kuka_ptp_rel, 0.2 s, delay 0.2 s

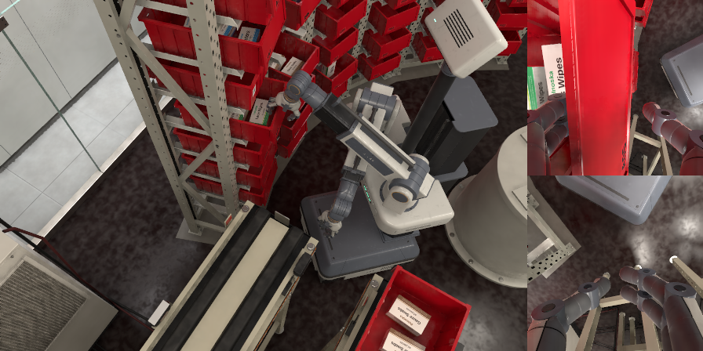R joints -56 72 13 -8 -70 -62, 312 161 713, 12 -4 -99, -49 86 -10, 10, tips 0 -14 145, 12 13 146, -12 13 146. L joints -44 117 101 3 -100 12, 430 -208 1090, 17 -23 -96, -82 51 -27, 60, tips 0 39 145, 12 -38 146, -12 -38 147. Torso joints 581. Camera 713 757 2442, -10 -46 -88, -98 22 0

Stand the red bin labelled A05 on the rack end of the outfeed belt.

R: GRIP(10.2)
L: PTP_REL {A1 0.04, A2 -0.08, A3 1.3, A4 -0.06, A5 -0.26, A6 0.04}
